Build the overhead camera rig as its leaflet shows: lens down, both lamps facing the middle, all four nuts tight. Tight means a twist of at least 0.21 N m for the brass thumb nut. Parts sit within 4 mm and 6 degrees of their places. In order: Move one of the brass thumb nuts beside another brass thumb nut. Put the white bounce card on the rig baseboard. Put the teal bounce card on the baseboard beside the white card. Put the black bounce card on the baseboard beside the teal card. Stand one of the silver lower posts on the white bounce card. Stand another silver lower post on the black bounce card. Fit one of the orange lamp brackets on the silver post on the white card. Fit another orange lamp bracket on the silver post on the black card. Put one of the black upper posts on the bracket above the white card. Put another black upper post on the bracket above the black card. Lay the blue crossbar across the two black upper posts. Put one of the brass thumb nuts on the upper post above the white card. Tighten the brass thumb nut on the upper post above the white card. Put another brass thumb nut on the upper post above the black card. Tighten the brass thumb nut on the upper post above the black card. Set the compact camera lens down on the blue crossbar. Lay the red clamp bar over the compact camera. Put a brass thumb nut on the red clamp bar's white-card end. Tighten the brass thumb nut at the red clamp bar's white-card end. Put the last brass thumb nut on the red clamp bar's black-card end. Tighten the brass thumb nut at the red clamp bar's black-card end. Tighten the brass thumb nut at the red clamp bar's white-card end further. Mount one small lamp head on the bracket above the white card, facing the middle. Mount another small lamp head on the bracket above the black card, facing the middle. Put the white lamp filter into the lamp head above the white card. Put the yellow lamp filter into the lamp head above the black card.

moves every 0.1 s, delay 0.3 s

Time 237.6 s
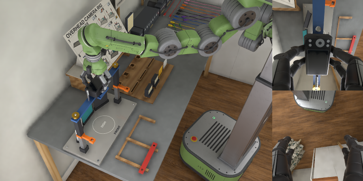C548 R695768590500600500416500554126t518426647i518574647m482574647r482426647e645714533 L456712450499600498591500458052t518533646i518466646m482466646r482533646e529671469

hold
L502499500t500482496i500528492m500528492r500473492
Lt500494499i500510498m500510498r500490498
L501498500t500501500i500499500m500499500r500501500
Lt500501500i500499500m500499500r500501500
Lt500501500i500499500m500499500r500501500
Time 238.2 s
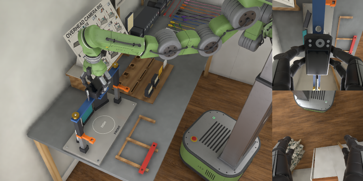C548 R695768590500600500416500554126t518426647i518574647m482574647r482426647e645714533 L456714450499600498591500458052t518534646i518466646m482466646r482534646e529671469

L502497500t500502500i500498500m500498500r500501500
L502491500t500505500i500495500m500495500r500505500
L503484500t500511500i500489500m500489500r500512500
L504478499t500510500
Re500501499 L509476495t500496500i500504500m500504500r500496500e504480498
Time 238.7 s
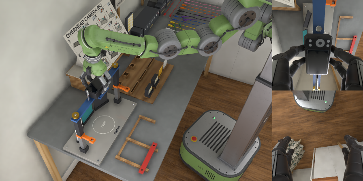C548 R695768590500600500416500554126t518426647i518574647m482574647r482426647e645714533 L456713450499600498591500458058t518537646i518463646m482463646r482536646e529671469

L521477485t500488500i500512500m500512500r500488500
L536484475t500488500i500512500m500512500r500488500
Re500501499 L544500468t500493500e532503488
L545517466t500493499i500510499m500510499r500490499
L542535468501500498500t500499500i500502500m500502500r500498500
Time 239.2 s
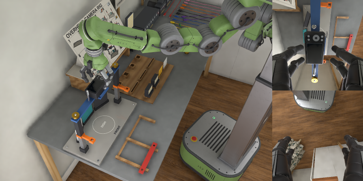C548 R695768591500600500416500554126t518426647i518574647m482574647r482426647e645714533 L460703448499600498591500458063t518539646i518460646m482460647r482539646e532664468

L537546471t500498500i500503500m500504500r500496500
L532553474t500489498i500515496m500516496r500484496
L530555476t500499500i500501500m500501500r500499500
L530554478t500496499i500506499m500505499r500495499
L530552478t500505501i500493502m500493502r500508502
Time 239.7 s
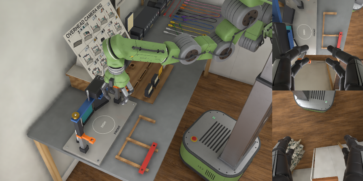C548 R695768590500600500416500554126t518426647i518574647m482574647r482426647e645714533 L482717430499600499591500458044t518530646i518471646m482471646r482529646e551679462

L530551477m500495501
L529550475t500503501r500505501
L529551474
L529551473500499500500
L528548474
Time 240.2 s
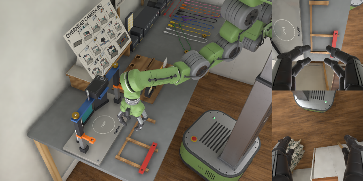C548 R695768590500600500416500554126t518426647i518574647m482574647r482426647e645714533 L497745418500600499591500458041t518529646i518472646m482473646r482528646e562696460

L525542475500500500500
L519531482
L512518490
L505507496
hold
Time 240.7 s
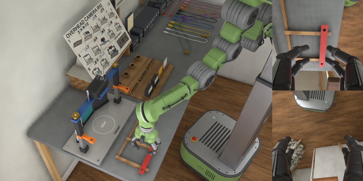C548 R695768590500600500416500554126t518426647i518574647m482574647r482426647e645714533 L511770405501600501591500458042t518529646i518471646m482471646r482529646e568705456

hold
hold
hold
hold
hold
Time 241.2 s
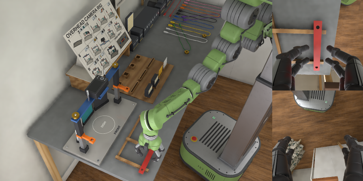C548 R695768590500600500416500554126t518426647i518574647m482574647r482426647e645714533 L513773403500600500591500458042t518529646i518471646m482471646r482529646e569706456

hold
L499507500
L498515500t500498500i500502500m500502500r500498500
L499518500t500492500i500508500m500508500r500492500
L500515500t500489500i500511500m500511500r500489500
L501509501t500489500i500511500m500511500r500489500
Lt500489500i500511500m500512500r500488500
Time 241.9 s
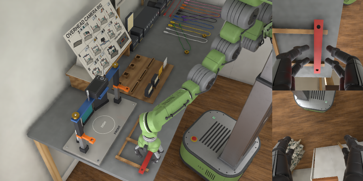C548 R695768590500600500416500554126t518426647i518574647m482574647r482426647e645714533 L512778403501600500591500458037t518526646i518474646m482474646r482527646e568706455

Lt500496499i500506498m500506498r500494498
Lt500492496i500514494m500513494r500487494
L501500500t500486493i500523489m500522489r500478489
Lt500484492m500522489r500477489
Lt500485493m500521490r500478490
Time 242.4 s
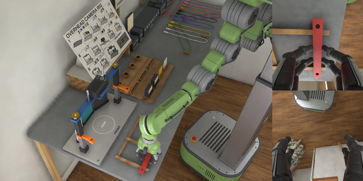C548 R695768590500600500416500554126t518426647i518574647m482574647r482426647e645714533 L512781403500600500591500458019t518517647i518482647m482483647r482517647e568707455

hold
Li500522490
hold
L501498501
L501490501
L501479501
L500462501
L498448503
